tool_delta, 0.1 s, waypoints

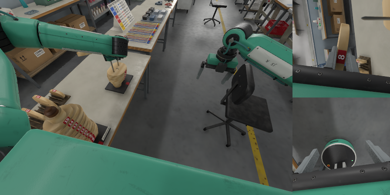R 326 402 421, 0 100 0, 95 0 -30, 110. L -257 336 583, -69 39 61, 20 91 -36, 20. Base. Camera 1456, 0 80 60, 100 0 0

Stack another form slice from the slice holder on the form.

R500500500500499499500 L551505500517494493480 B500500500
